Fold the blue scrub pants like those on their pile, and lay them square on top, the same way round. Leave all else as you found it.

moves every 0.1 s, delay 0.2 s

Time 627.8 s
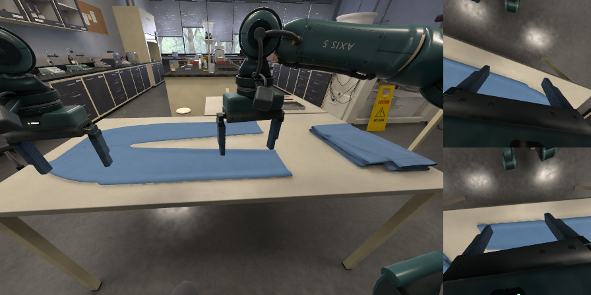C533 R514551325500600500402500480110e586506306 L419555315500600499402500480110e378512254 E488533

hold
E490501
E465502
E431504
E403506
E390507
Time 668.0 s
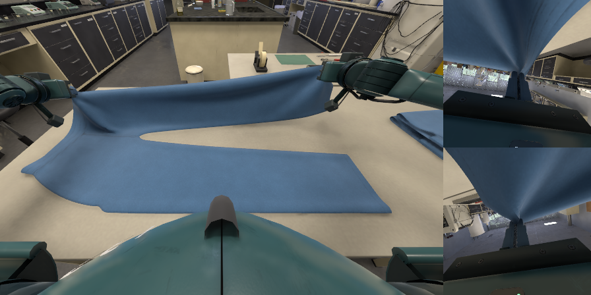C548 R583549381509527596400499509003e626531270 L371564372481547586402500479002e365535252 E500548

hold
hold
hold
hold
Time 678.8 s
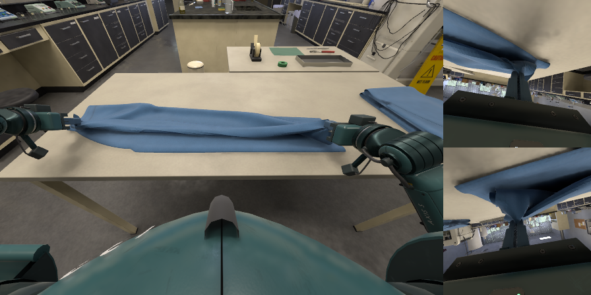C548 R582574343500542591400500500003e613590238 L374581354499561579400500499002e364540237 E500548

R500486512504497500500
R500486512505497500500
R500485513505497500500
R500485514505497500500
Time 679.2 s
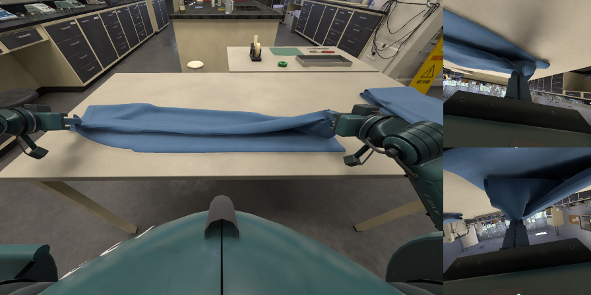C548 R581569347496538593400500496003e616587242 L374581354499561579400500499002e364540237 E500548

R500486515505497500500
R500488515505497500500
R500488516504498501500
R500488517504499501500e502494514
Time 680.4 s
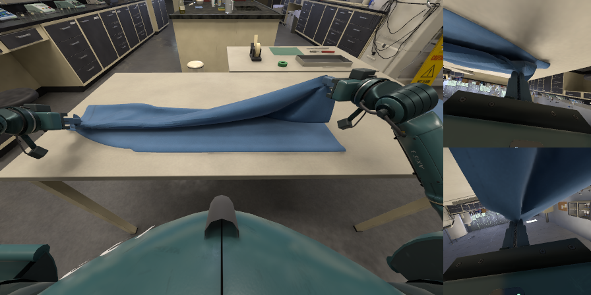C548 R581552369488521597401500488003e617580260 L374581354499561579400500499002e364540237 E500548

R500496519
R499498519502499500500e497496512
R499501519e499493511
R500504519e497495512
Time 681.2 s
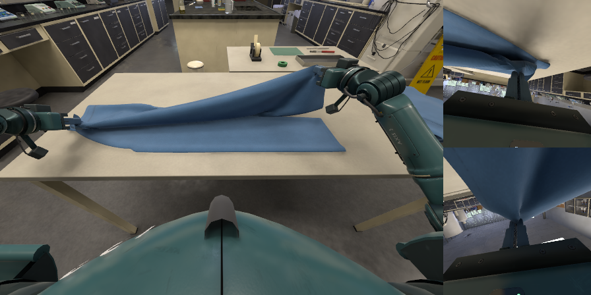C548 R580551387485516598401500484003e614575272 L374581354499561579400500499002e364540237 E500548

R501512502
R501513501
R501512501
R500511501
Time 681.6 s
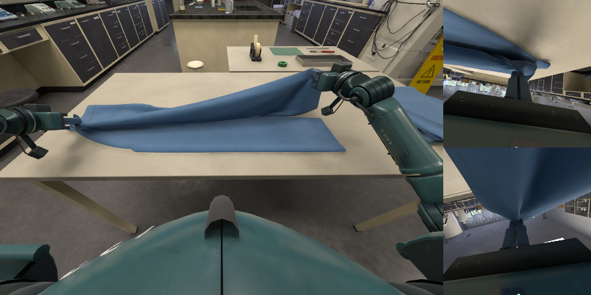C548 R580555390485516598401500485003e613577272 L374581354499561579400500499002e364540237 E500548

R500507500
hold
hold
hold
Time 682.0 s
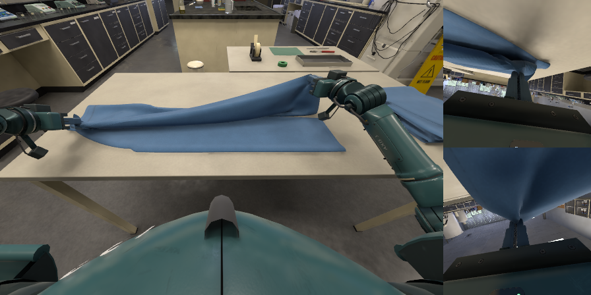C548 R580560390485516598401500485003e613579271 L374581354499561579400500499002e364540237 E500548

hold
hold
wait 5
R500501496
R500501492
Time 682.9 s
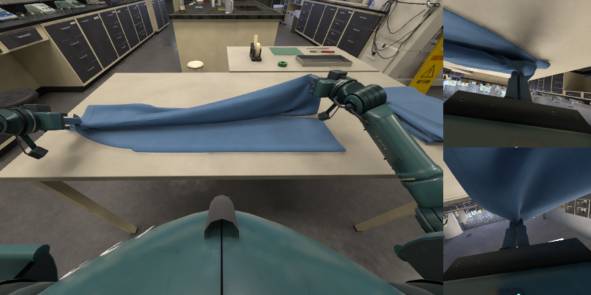C548 R580560390485516598401500485003e613579271 L374581354499561579400500499002e364540237 E500548

R501501489
R501500488
R501501486
R500502485500501500500
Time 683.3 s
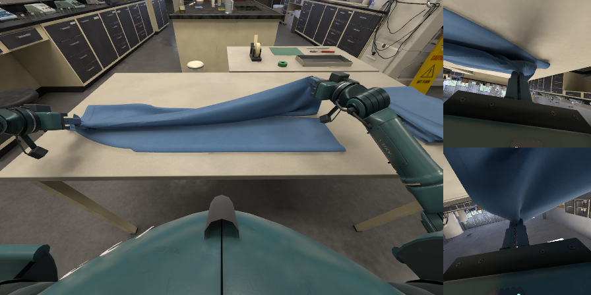C548 R580560386485516598401500485003e614579268 L374581354499561579400500499002e364540237 E500548

R500502484
R500502483
R501502483
R500503483499500500500
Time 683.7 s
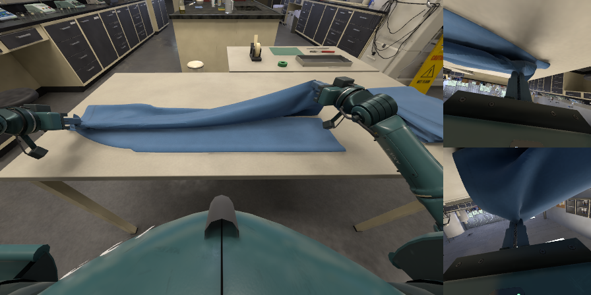C548 R581561380486516598401500486003e616580263 L374581354499561579400500499002e364540237 E500548

R500503483e503502486
R500504483499500500500e503502485
R500505484498501500500
R500504485498501500500
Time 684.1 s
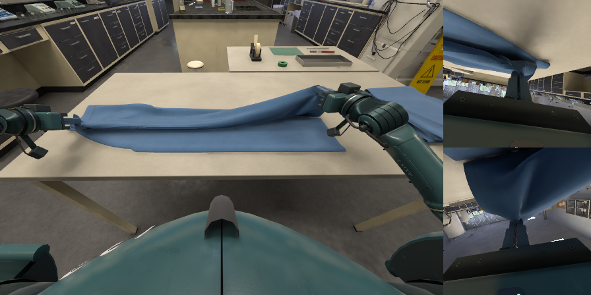C548 R581562373486516598401500486003e619580256 L374581354499561579400500499002e364540237 E500548

R500504486
R500504488499500500500
R500504489498500500500
R500503491
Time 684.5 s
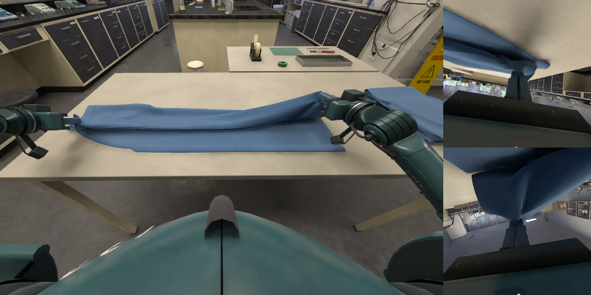C548 R581564365487519597401500487003e620580250 L374581354499561579400500499002e364540237 E500548

R500501495
hold
R500500500
hold
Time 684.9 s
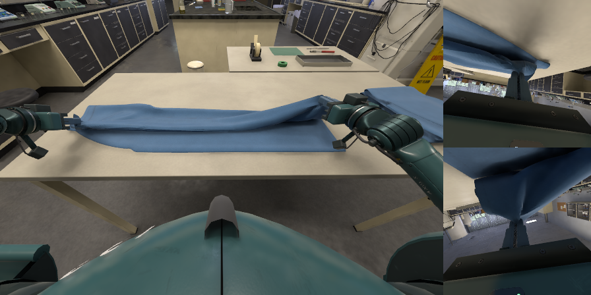C548 R581565362487521597401499487003e621579246 L374581354499561579400500499002e364540237 E500548

hold
R500502497499501500500
R500504493
R500505490499500499500
R500506489498500499500
R500507489498501499500
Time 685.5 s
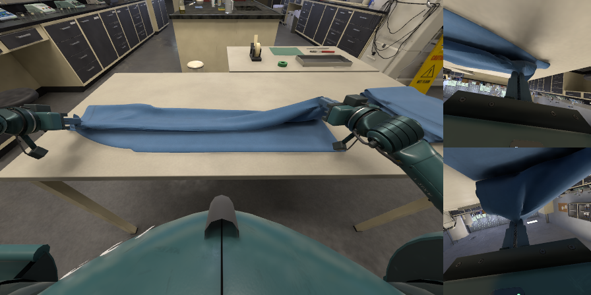C548 R581566361488521597401499488003e621579245 L374581354499561579400500499002e364540237 E500548

R501508488497501499500
R501509488497501500500
R500509488496501500500
R500510489495501499500
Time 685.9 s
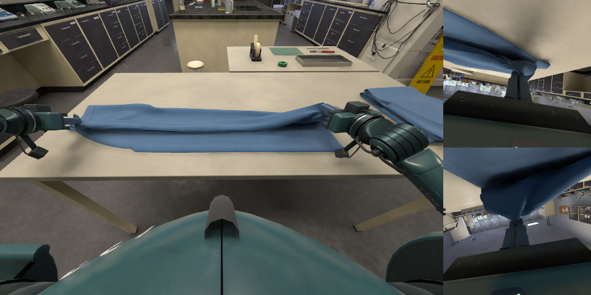C548 R581568356489524596401500489003e622579241 L374581354499561579400500499002e364540237 E500548

R500511489495500499500
R500511490495500500500
R499510491495501500500
R500509493496501499500
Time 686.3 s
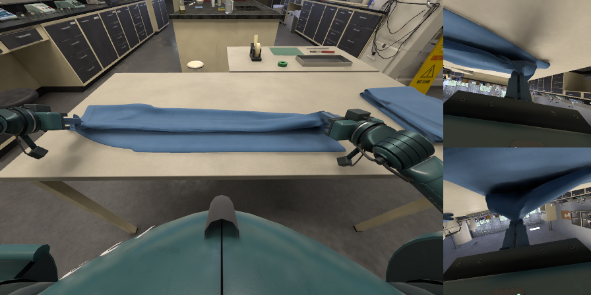C548 R581573350491531595401500490003e623577236 L374581354499561579400500499002e364540237 E500548

R500508494497500499500
R500505496498500500500
hold
R500500500
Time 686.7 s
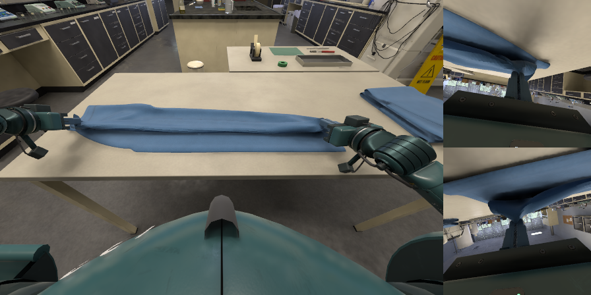C548 R581577347492537593400501491003e623576234 L374581354499561579400500499002e364540237 E500548

hold
hold
R500501498
R500503495499500500500 L500501499
R500504493
